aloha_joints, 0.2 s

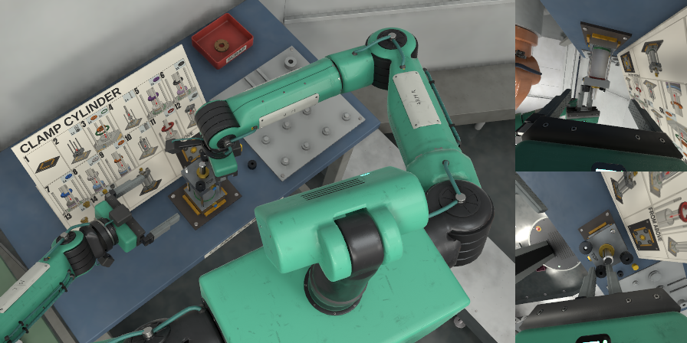R joints 75 23 -91 112 -106 88 7, 461 -14 150, 0 0 -100, 99 -13 0, 20. L joints 44 64 -84 114 -5 21 55, 464 134 137, 26 -94 -21, 96 26 0, 110. Torso joints 761. Base. Camera -90 230 1436, 36 -22 -91, -46 -89 4
[0.776, 1.114, -1.474, 1.991, -0.086, 0.361, 0.958, 1.00, 1.302, 0.395, -1.594, 1.948, -1.854, 1.544, 0.122, 0.18, 0.761, 0.000, 0.000, 0.000]

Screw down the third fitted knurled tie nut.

[0.776, 1.115, -1.473, 1.992, -0.086, 0.360, 0.957, 1.00, 1.259, 0.393, -1.548, 1.950, -1.879, 1.588, 0.610, 0.15, 0.761, 0.000, 0.000, 0.000]
